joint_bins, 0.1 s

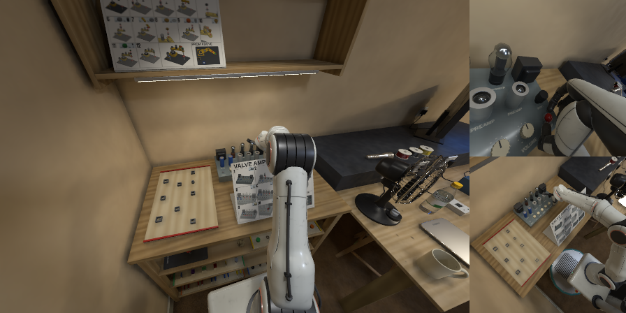R joints 19 35 88 -53 41 60, 717 -298 875, 0 0 -100, 51 -86 0, 15, tips 22 41 154, 27 91 156, 9 63 93, -14 60 83, -31 58 75. Torso joints 465. Base. Camera 26 132 1545, 77 -21 -61, -27 -96 0

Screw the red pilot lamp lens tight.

128 128 128 128 128 128 15 124 131 128 132 125 128 128 128 129 128 128 128 128 128 129 128 128 128 128
